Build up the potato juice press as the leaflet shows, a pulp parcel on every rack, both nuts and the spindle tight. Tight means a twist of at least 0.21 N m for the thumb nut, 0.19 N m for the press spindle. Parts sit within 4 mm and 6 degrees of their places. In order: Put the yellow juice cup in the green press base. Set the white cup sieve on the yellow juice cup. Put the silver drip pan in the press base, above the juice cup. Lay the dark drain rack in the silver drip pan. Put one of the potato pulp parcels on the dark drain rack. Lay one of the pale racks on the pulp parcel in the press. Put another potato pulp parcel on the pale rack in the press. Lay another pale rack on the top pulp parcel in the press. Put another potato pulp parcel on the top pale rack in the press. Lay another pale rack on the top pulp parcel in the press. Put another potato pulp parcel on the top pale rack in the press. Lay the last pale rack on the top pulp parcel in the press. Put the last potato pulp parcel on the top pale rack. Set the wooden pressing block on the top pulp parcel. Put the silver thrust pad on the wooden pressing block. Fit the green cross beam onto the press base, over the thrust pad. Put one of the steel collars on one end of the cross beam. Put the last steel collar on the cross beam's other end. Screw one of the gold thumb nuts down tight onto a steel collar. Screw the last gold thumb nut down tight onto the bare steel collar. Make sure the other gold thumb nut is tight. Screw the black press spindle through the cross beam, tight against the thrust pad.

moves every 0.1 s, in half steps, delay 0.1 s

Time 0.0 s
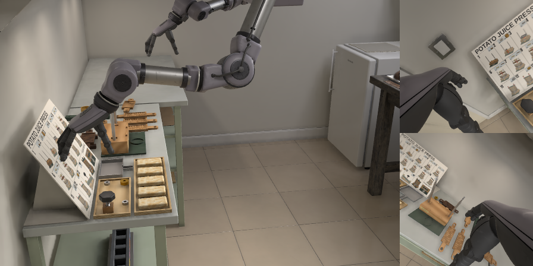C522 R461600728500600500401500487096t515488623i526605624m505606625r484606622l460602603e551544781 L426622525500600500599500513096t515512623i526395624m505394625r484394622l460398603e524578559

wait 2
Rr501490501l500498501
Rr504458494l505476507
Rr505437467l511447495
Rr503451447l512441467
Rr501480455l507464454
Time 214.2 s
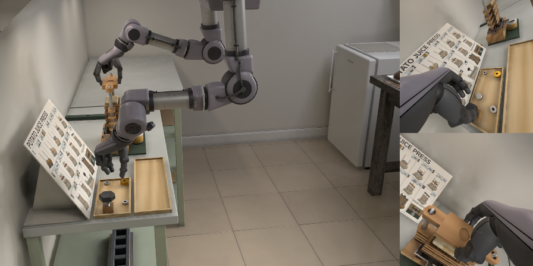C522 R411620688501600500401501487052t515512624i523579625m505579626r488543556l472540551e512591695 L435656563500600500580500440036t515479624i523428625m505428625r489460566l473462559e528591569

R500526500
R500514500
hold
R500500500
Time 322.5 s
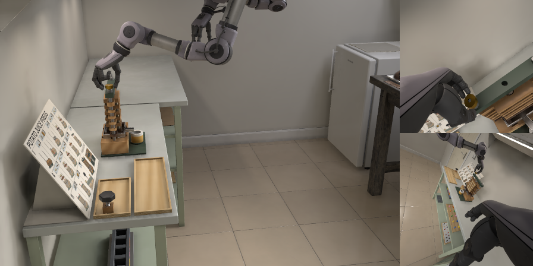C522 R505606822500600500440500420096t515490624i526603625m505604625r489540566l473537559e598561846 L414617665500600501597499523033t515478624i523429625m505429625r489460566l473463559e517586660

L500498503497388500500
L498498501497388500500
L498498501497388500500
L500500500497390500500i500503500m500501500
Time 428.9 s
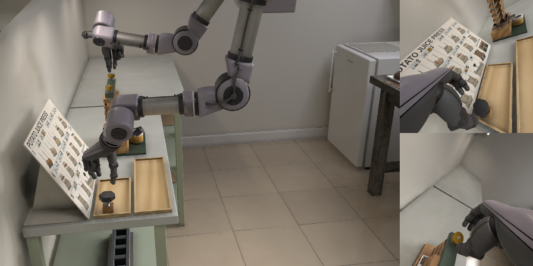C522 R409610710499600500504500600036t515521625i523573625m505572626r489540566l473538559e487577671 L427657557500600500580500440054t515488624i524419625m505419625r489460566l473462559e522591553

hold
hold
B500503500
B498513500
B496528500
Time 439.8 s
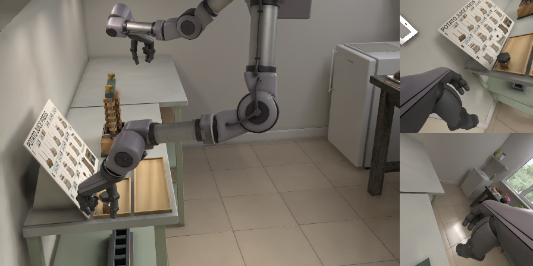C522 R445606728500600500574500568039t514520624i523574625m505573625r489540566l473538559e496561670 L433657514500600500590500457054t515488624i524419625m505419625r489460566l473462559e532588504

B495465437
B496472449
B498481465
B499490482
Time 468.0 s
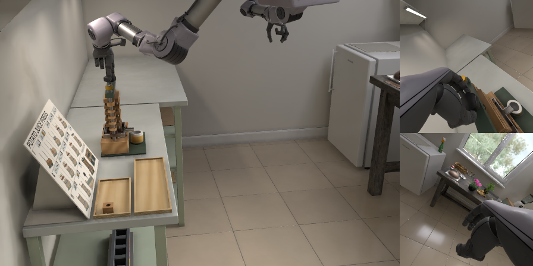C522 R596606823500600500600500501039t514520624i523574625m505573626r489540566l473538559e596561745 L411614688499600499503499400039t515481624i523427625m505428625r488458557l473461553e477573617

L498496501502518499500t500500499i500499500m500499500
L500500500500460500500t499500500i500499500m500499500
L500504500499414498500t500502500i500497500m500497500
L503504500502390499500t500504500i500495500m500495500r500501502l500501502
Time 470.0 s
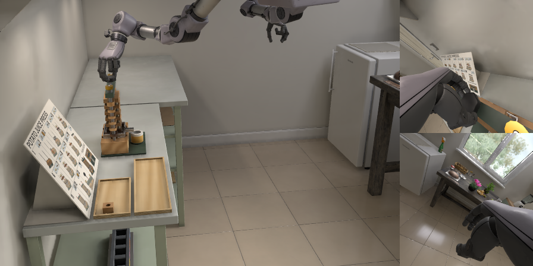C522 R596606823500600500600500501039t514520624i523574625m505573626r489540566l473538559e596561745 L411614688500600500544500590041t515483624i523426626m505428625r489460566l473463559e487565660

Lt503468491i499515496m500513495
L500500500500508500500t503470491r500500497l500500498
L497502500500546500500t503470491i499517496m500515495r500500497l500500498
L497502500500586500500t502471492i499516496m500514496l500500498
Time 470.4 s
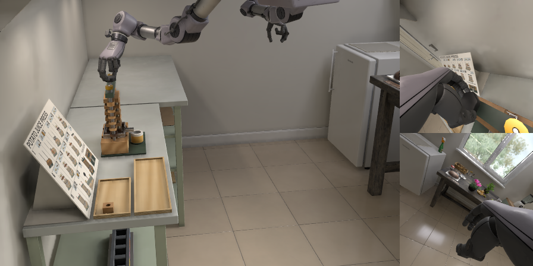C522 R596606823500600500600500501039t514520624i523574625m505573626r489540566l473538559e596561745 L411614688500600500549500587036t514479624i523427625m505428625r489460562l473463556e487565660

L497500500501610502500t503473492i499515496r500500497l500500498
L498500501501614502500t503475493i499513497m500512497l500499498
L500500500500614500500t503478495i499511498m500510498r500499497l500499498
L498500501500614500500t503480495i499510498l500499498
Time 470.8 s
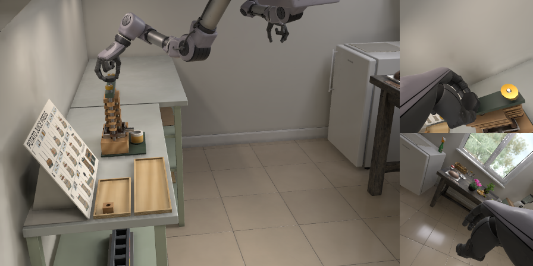C522 R596606823500600500600500501039t514520624i523574625m505573626r489540566l473538559e596561745 L411614688500600500596500529036t514480624i523428625m505429625r489460559l473462553e496578645

L498500501501614502500t503481496i499510498m500509497r500499498
L501500502503616500500t502482496i499509498m500508497r500499498l500499499
L501500502502614499500t501483497m500507498r500499499
L501500502502614499500t501482496m500508498r500499499l500499499
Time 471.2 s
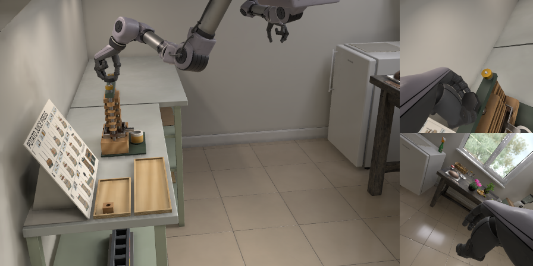C522 R596606823500600500600500501039t514520624i523574625m505573626r489540566l473538559e596561745 L411614688500600499587499450037t515480624i523428625m505429625r488458556l472461552e493582626

L501500502502616499500t502480496i499510498
L501500502503614498500t501484497i499507499m500507498
L501500502503614498500t500495499i500502499m500502499
L501498502503606498500t500501500i500499500m500499500l500500501
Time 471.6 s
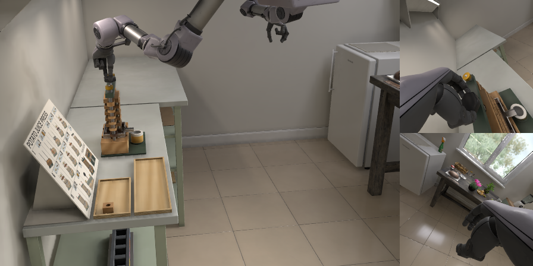C522 R596606823500600500600500501039t514520624i523574625m505573626r489540566l473538559e596561745 L411614688499600499523499403037t514481624i523427625m505429625r488457556l472460551e480575616

L503498500503570498500
L501498502502520499500i500499500m500499500
L500502500499460498500t499500500i500499500m500499500
L500504500499412498500t500502500i500497500m500497500
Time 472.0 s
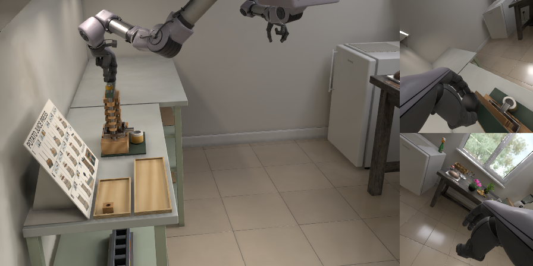C522 R596606823500600500600500501039t514520624i523574625m505573626r489540566l473538559e596561745 L411614688499600500487500401041t514483624i523426625m505427625r488457556l472460552e472568621

L502504499500392500500t500504500i500495500m500494500r500501503l500501502
L501502502501386502500t501503500r500502506l500501504
L500498503501386502500t501501500r500503507l500501505
L498498501501384502500r500501506l500501504
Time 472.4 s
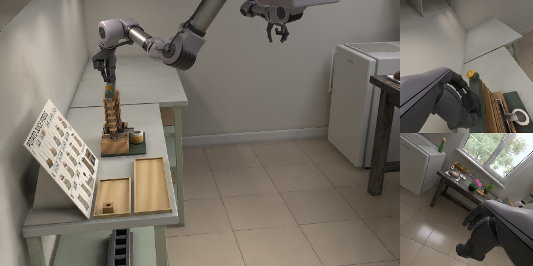C522 R596606823500600500600500501039t514520624i523574625m505573626r489540566l473538559e596561745 L411615688501600499559499420049t515486624i523421625m505422625r489459560l473461555e483577616

L500500500500386503500r500500504l500501503
L500500500498384501500r500500503l500501502
L501500502498386501500
L498498501498386501500r500500501l500500501
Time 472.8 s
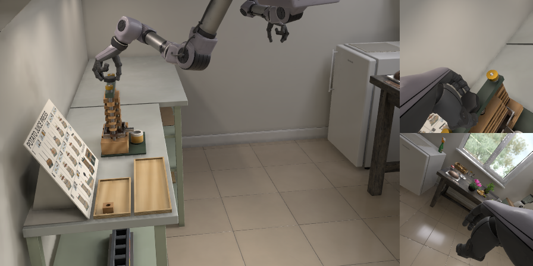C522 R596606823500600500600500501039t514520624i523574625m505573626r489540566l473538559e596561745 L411615688501600501599499488049t515486624i523421625m505421625r489460566l473462559e495583630

L501498502498384501500
L501498502497384502500t500498500i500502500m500502500
L501498502496386501500t500495500i500505500m500505500
L500498500497394500500t500495500
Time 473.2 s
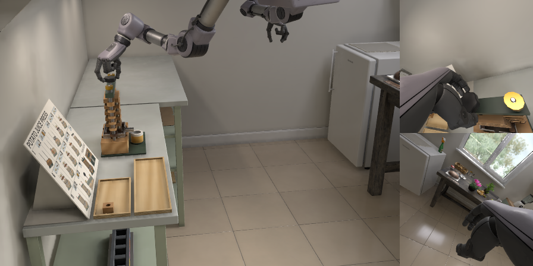C522 R596606823500600500600500501039t514520624i523574625m505573626r489540566l473538559e596561745 L411615688500600501576499564047t515485624i523422625m505422625r489460566l473462559e494576649

L500496500498430501500t500495500i500505500m500505500
L502498499498480501500t500496500i500505500m500505500
L502502499499540498500t501495499i500502500m500502499
L500502500499586498500t501483497i500507499m500507498r500500498l500500498
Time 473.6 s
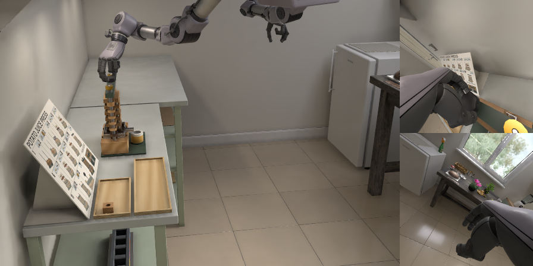C522 R596606823500600500600500501039t514520624i523574625m505573626r489540566l473538559e596561745 L411614688499600500548500588039t515482625i523427625m505427626r489460566l473462559e488565660

L500502500500610500500t502472492i499512497m500512496r500500497
L500500500500614500500t502469490i499514496m500514495r500500497l500500497
L499500498501616502500t502469491i499516496m500515495r500500497
L499500498501616502500t502471491r500500497l500500498
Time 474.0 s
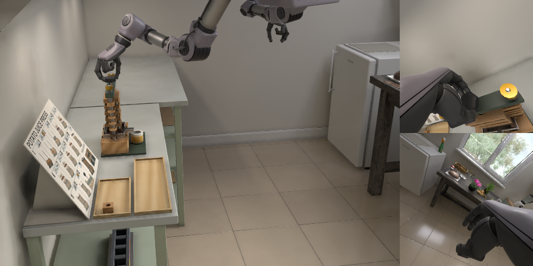C522 R596606823500600500600500501039t514520624i523574625m505573626r489540566l473538559e596561745 L411615688501600499596499529036t515479624i523427625m505428625r489460563l473462557e496578645

L497498500501614502500t502472492i499515497m500514496r500500497l500500498
L497498500501614502500t502474493i499513497m500513496r500500497l500500498
L498498501502614499500t501476494i499512498m500511497r500499497l500499498
L498498501502614499500t501479495i499510498m500510497l500499498
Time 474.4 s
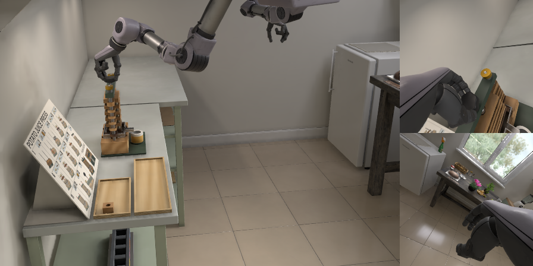C522 R596606823500600500600500501039t514520624i523574625m505573626r489540566l473538559e596561745 L411615688500600499587500450036t515479624i523428625m505428625r489460559l473462554e494583626

L498498501502614499500t500481495m500509497r500499498l500499498
L500498500503614500500t500486497i500507499m500507498
L500498500503614498500t500495500i500502500m500502500r500500501l500500501
L498498501503606498500t501500500i500499500m500499500
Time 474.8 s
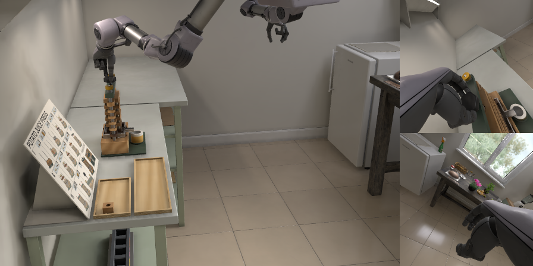C522 R596606823500600500600500501039t514520624i523574625m505573626r489540566l473538559e596561745 L411615688499600499523499403037t515480624i523428625m505428625r488459557l473461552e481575616

L498496501503570498500
L500496500502520499500t499500500i500499500m500499500
L500500500499460498500i500499500m500498500
L500504500499414498500t499502500i500497500m500497500
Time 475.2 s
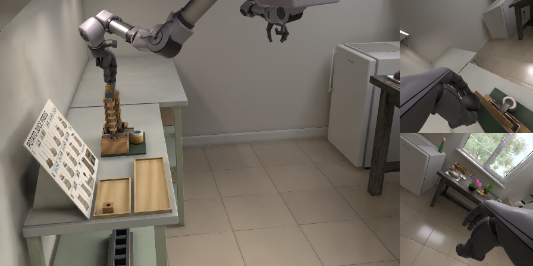C522 R596606823500600500600500501039t514520624i523574625m505573626r489540566l473538559e596561745 L411614688499600500488500401041t516483625i523426626m505427625r488459558l473461553e472568621

L502504499500392500500t500505500i501494500m500494500r500501502l500501502
L500502500501386502500i500496500m500496500r500501505l500501504
L500500503501384502500t500502500r500501506l500501504
L500500503501384502500t500499500l500500503
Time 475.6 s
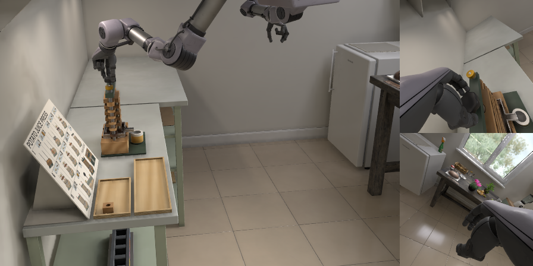C522 R596606823500600500600500501039t514520624i523574625m505573626r489540566l473538559e596561745 L411615688500600499560499420050t515487625i523421626m505421625r489460562l473462556e483578616

L498500501501386502500r500500503l500500502
L498500501498384501500
L500500500498384501500l500500501
L501498502498386501500
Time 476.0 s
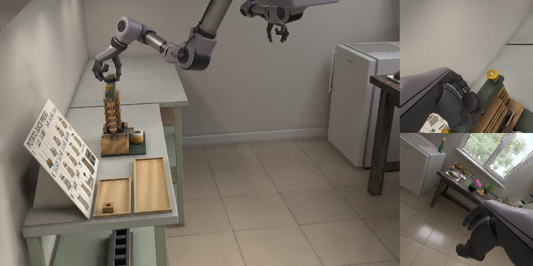C522 R596606823500600500600500501039t514520624i523574625m505573626r489540566l473538559e596561745 L411615688501600501599499489049t515486625i523421626m505421625r489460566l473462559e495583630

L501500502497386500500
L500498503497386500500t500498500i500502500m500502500
L501498502497386500500t500495500i500505500m500505500
L502498499497394500500i500505500m500505500
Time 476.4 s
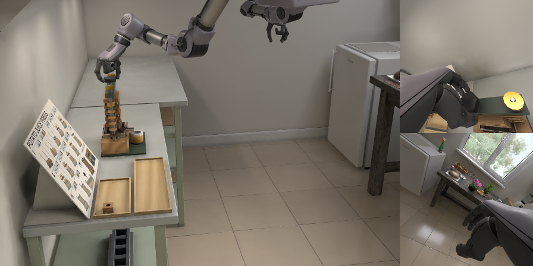C522 R596606823500600500600500501039t514520624i523574625m505573626r489540566l473538559e596561745 L411615688500600501576499565047t515485625i523422626m505422625r489460566l473462559e494576649

L502496499496432501500t500495500i499506500m500505500
Lt500498500i500501500m500501500
L502500499499494498500t501487498i500505499m500505499r500500499l500500499
Lt502475493i499511497m500510496r500500497l500500497
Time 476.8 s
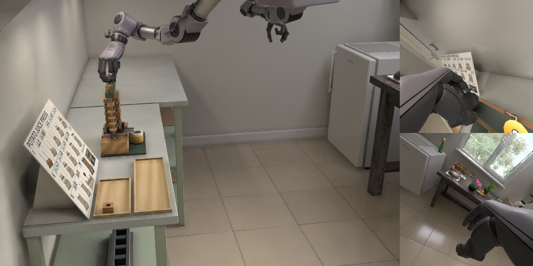C522 R596606823500600500600500501039t514520624i523574625m505573626r489540566l473538559e596561745 L411615688499600500545500589040t515482625i523426626m505427625r489460566l473462559e487565660

Lt503470490i499514496m500513495
Lt503472492m500512496r500500497l500500498
L499500498500508500500i499515497m500513496r500500497l500500498
L499500498500546500500l500500498
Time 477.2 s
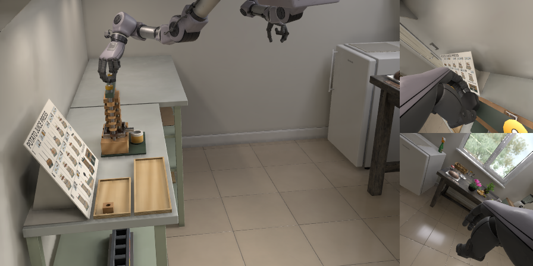C522 R596606823500600500600500501039t514520624i523574625m505573626r489540566l473538559e596561745 L411615688500600500545500589036t515479624i523427625m505428625r489460562l473462556e487564661

L498500501500586500500t503474493i499513498m500512497r500500497l500500498
L500500500501608502500t503476494i499512498m500510497l500499498
L498500501501614502500t502478495i499511498r500499497l500499498
L498500501500614500500t502480496i499510498m500508498l500499498
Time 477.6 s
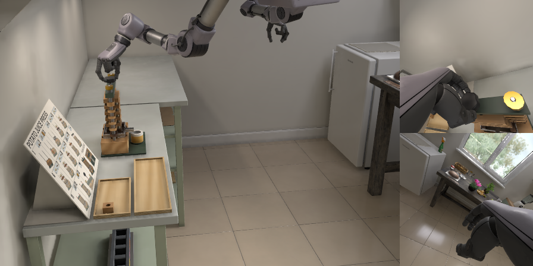C522 R596606823500600500600500501039t514520624i523574625m505573626r489540566l473538559e596561745 L411615688500600500587500549036t515480624i523428626m505428625r489460559l473462553e494576650

L498500501500616500500t502481496i499509498l500499498
L498500501503612500500t502482496m500507498r500499499
L500500500503612500500t502483496i499508498m500506498l500499499
L501500502503616500500r500499499
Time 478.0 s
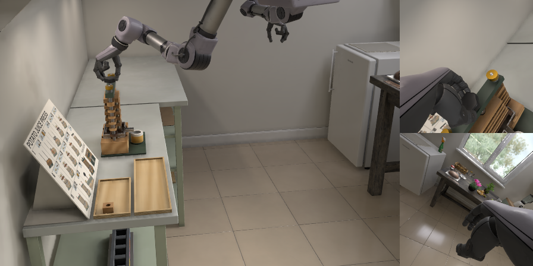C522 R596606823500600500600500501039t514520624i523574625m505573626r489540566l473538559e596561745 L411615688500600499595500469037t515480625i523428625m505429625r488459557l472460551e495583631

L500500503502616499500t501482496m500507498r500499499
L501498502502616499500t501479495i499511498m500509497
L501498502502612499500t501483496i499509498m500507498
L501498502503612498500t501494499i500503499m500502499
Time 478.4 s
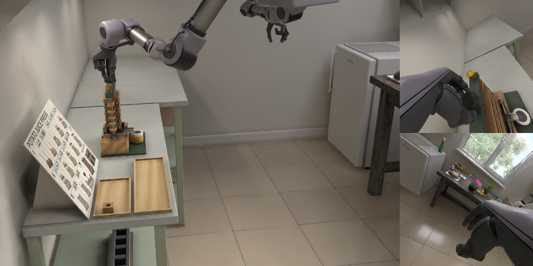C522 R596606823500600500600500501039t514520624i523574625m505573626r489540566l473538559e596561745 L411615688499600499542499409037t515480624i523427625m505428625r488457556l472460551e484578616

L501498502502608496500t501500500i500499500m500499500
L501496502503568498500t500501500
L501496502502520499500i500499500m500499500
L500502500499460498500t499500500
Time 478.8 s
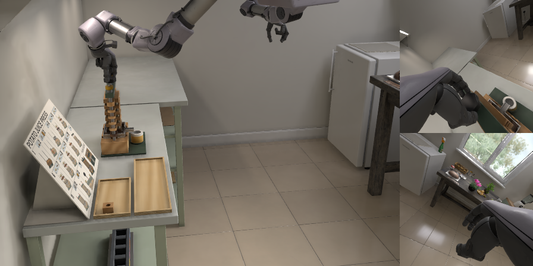C522 R596606823500600500600500501039t514520624i523574625m505573626r489540566l473538559e596561745 L411615688499600500483500401041t516483625i523426625m505427625r488457556l472460551e472568621

L498504501499412498500t500502500i500497500m500497500
L502504499500390500500t500504500i500496500m500495500r500501503l500501502
L501502502501386502500t500503500i500496500r500502506l500501504
L500500503501386502500t500501500r500502508l500501504
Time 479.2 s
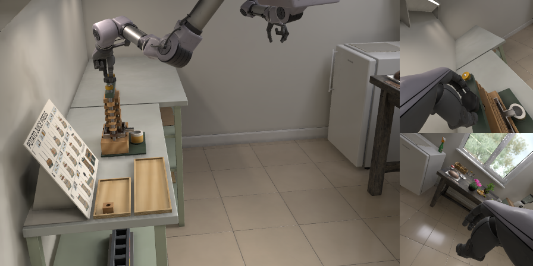C522 R596606823500600500600500501039t514520624i523574625m505573626r489540566l473538559e596561745 L411615688500600499541499409047t515485625i523423625m505423625r488458557l472461552e480575616

L500498503501384502500m500499500l500501505
L500500500501384502500r500500504l500501504
L500500500500384503500r500500502l500501503
L500500500498386501500l500501502
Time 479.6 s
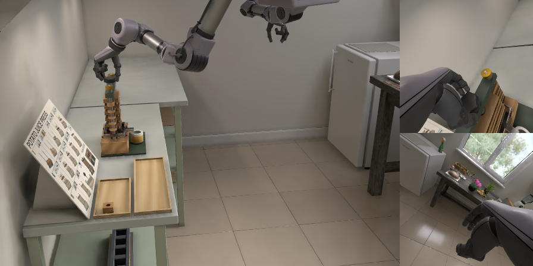C522 R596606823500600500600500501039t514520624i523574625m505573626r489540566l473538559e596561745 L411615688501600501595499469049t515486625i523421625m505421625r489460565l473462558e493582625

L500498503498386501500r500500501
L500498503498384501500
L501498502497384500500t500498500i500501500m500501500
L500498500497386500500t500495500i500505500m500505500
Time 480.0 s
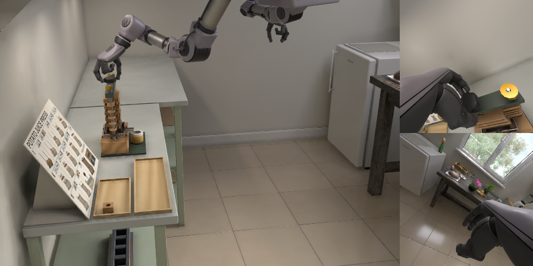C522 R596606823500600500600500501039t514520624i523574625m505573626r489540566l473538559e596561745 L411615688500600501588499547049t515485625i523421625m505421625r489460566l473463559e496579644

L500498500496392501500t500495500
L502496499496432501500t500495500i500505500m500505500
L502496499497472500500t500501500i500504500m500505500
Lt500495499i500502500m500502499
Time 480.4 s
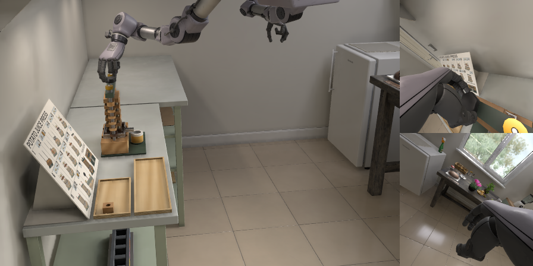C522 R596606824500600500600500501039t514520624i523574625m505573626r489540566l473538559e596561745 L411615688500600500545500589040t515482625i523426625m505426625r489460566l473463559e488565660

L500500500500500500500t501482496i500507499m500506498r500500498l500499498
Lt502470492i499512497m500511496r500500497l500500497
Lt503469491i499514497m500513496r500500497
L499500498500508500500t503469490i499516496m500515495r500500497l500500498
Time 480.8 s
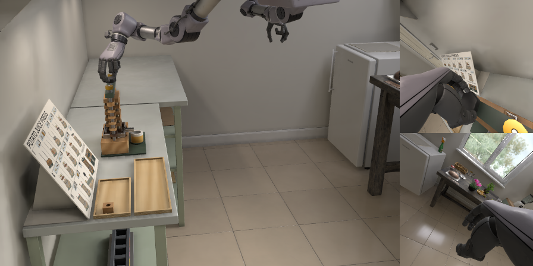C522 R596606823500600500600500501039t514520624i523574625m505573626r489540566l473538559e596561745 L411615688500600500544500590037t515479624i523427625m505428625r489460564l473462557e487565660

L499500498500546500500t503469491m500514496r500500497l500500498
L499500498500584500500t502471492i499515497m500513496r500500497l500500498
L500500500500588500500t503473492i499513497m500512496r500500497l500500498
L500500500500572500500t503476494i499512498m500511497r500499497l500499498
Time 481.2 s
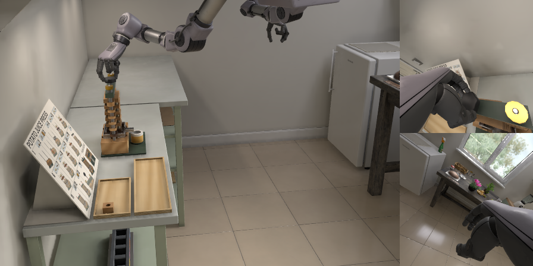C522 R596606823500600500600500501039t514520624i523574625m505573626r489540566l473538559e596561745 L411615688500600500575500566036t515480624i523428625m505428625r489460560l473463555e492572654

L500500500501564502500t502478495i499510498m500509498r500499497l500499498
L499500498501562502500t502480496l500499498
L497500500500562500500t501482496i499509498m500508498r500499498
L498500501500562500500t501483496i499508498m500507498l500499499
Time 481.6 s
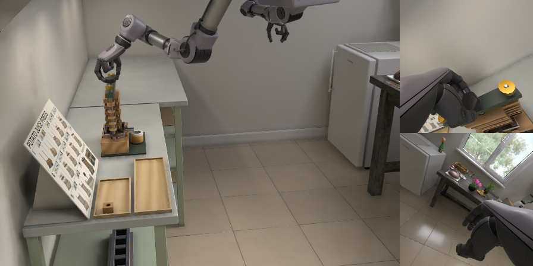C522 R596606823500600500600500501039t514520624i523574625m505573626r489540566l473538559e596561745 L411615688500600500597500525037t515480625i523428625m505428625r488459557l473461552e496580643

L500500500500562500500r500499499
L500500500500562500500t502482496r500499500l500499499
L498500501502562499500t502479495i499510498m500509497
L498500501503560500500t501477495i499511498m500510497
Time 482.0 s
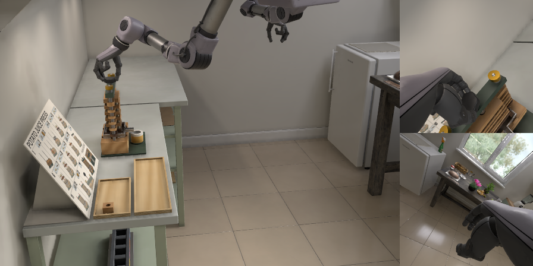C522 R596606823500600500600500501039t514520624i523574625m505573626r489540566l473538559e596561745 L411615688500600499598500481037t516480624i523427625m505428625r488457556l472460551e496583633

L498500501503546500500t500476494i499512498
L500500500500488500500
Li499512497
L500500503
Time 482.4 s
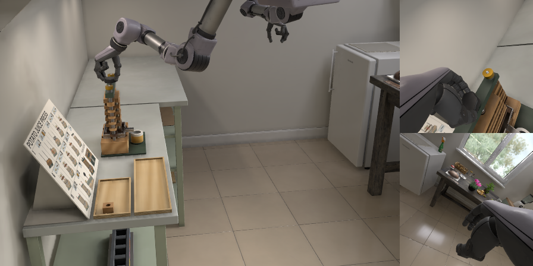C522 R596606823500600500600500501039t514520624i523574625m505573626r489540566l473538559e596561745 L411615688500600499595500469037t514480624i523427625m505428625r488457556l472460551e494583627

hold
hold
L499500498500508500500t504477495i499511498
L499500498502516499500
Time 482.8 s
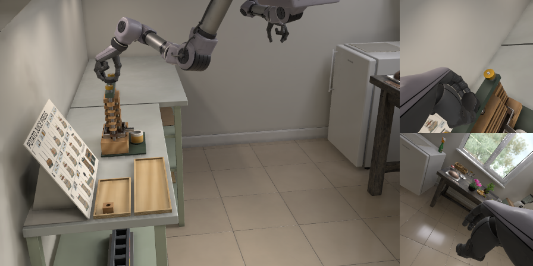C522 R596606823500600500600500501039t514520624i523574625m505573626r489540566l473538559e596561745 L411615688500600499596500470037t513480624i523428625m505428625r488457556l472460551e495583629

L499500498502520499500t503478495i499510498
L498500501500518500500
L500500503500512500500t500480495m500508497
Li499510498
